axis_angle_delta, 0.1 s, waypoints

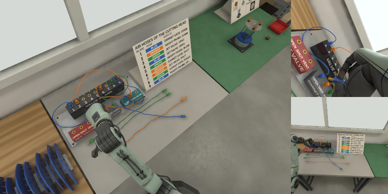R 723 146 161, 26 -38 -89, 94 31 15, 1, tips 23 40 129, 26 67 130, 8 54 76, -14 51 68. Base. Camera 384 187 948, 36 -30 -88, -52 -85 7

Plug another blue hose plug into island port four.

position: 8.1 -0.3 2.0; rotation: -0.90 -0.37 0.21 17.9; gripper: 0.0; thumb: 0.1 0.8 -0.3; index: 0.0 -0.7 -0.4; middle: 0.0 0.0 0.1; ring: 0.0 0.0 0.0
base: 0.0 0.0 0.0
